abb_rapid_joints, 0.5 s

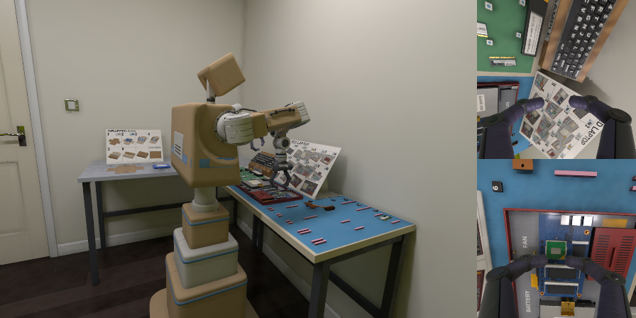R joints 105 -7 -113 81 -70 15 -2, 389 -51 48, 2 -5 -100, -100 1 -2, 25, tips 0 -21 130, 0 20 131. L joints 121 60 -106 119 -63 -10 -14, 488 315 203, 60 -16 -78, 77 36 52, 35, tips 0 26 130, 0 -25 131. Torso joints 450. Base. Camera -288 -928 400, 43 88 -19, 90 -43 4
T_ROB_R: MoveAbsJ [105.1,-6.9,-113.1,81.3,-70.2,15.2,-1.5], vmax, fine, tool0;
T_ROB_R: g_MoveTo 24.5;
T_ROB_R: Set_thumb [0.0,-20.8,130.4];
T_ROB_R: Set_index [0.0,20.3,130.8];
T_ROB_L: MoveAbsJ [120.9,60.3,-106.4,119.0,-62.8,-10.1,-13.6], vmax, fine, tool0;
T_ROB_L: g_MoveTo 34.7;
T_ROB_L: Set_thumb [0.0,26.1,130.3];
T_ROB_L: Set_index [0.0,-25.2,130.5];
Set_torso [450.0];
Set_base [0.0,0.0,0.0];

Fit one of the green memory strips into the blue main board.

T_ROB_R: MoveAbsJ [117.4,16.1,-109.8,116.5,-67.1,-4.7,21.6], vmax, fine, tool0;
T_ROB_R: g_MoveTo 24.6;
T_ROB_R: Set_thumb [0.0,-21.6,130.4];
T_ROB_R: Set_index [0.0,20.4,130.7];
T_ROB_L: MoveAbsJ [113.7,50.6,-107.8,110.8,-68.2,-4.2,20.8], vmax, fine, tool0;
T_ROB_L: g_MoveTo 36.0;
T_ROB_L: Set_thumb [0.0,26.7,130.2];
T_ROB_L: Set_index [0.0,-26.0,130.5];
Set_base [0.3,0.2,0.0];
